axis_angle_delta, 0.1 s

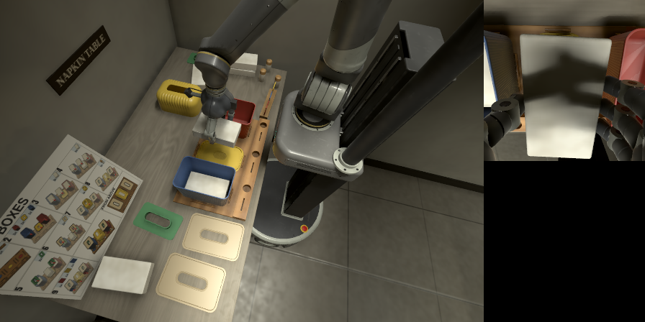R 374 92 199, 1 -1 -100, -4 -100 1, 85, tips 0 -58 176, 30 51 178, 0 51 178, -30 51 178. Base. Camera 204 553 836, 7 -48 -88, -96 -26 7

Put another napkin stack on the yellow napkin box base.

position: -0.5 1.4 -3.6; rotation: 0.32 0.06 0.94 2.1; gripper: 7.1; thumb: 0.0 1.0 0.0; index: 0.0 -0.6 0.0; middle: 0.0 -0.6 -0.1; ring: 0.0 -0.6 0.0
base: 0.0 0.0 0.0
